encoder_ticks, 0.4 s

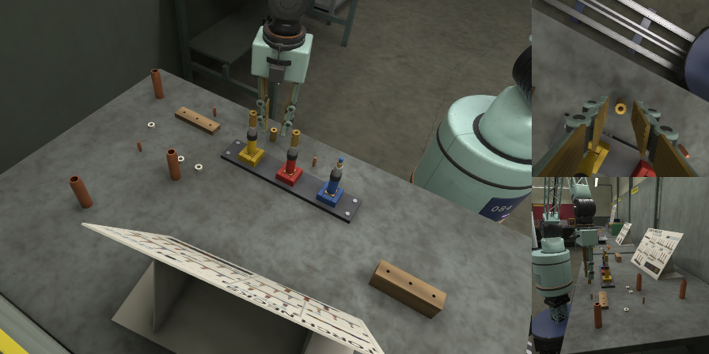R joints 106 30 124 0 26 99, -142 -588 57, 0 0 -100, 43 90 0, 37. Torso joints 50. Base. Camera 545 -819 699, -62 20 -76, 23 97 6
3259,2390,3457,2054,2344,3171,37,50,0,0,2048

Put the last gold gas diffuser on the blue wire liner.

3259,2406,3462,2054,2322,3170,37,50,0,0,2048
